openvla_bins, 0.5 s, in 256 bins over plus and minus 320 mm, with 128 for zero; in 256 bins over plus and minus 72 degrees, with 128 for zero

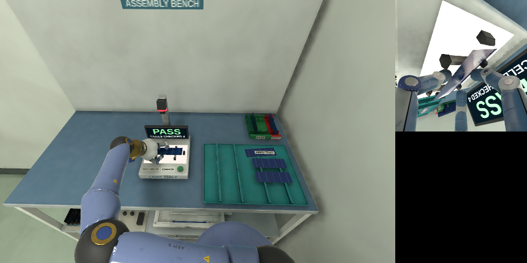R -170 91 841, 35 15 92, 1 -99 16, 34, tips 0 -25 146, 22 12 147, -22 13 147. Base. Head 0 46. Camera 737, 0 -70 -72

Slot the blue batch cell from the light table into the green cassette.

128 126 127 128 128 128 48 128 130 128 126 127 128 130 127 128 128 128 128 128 128
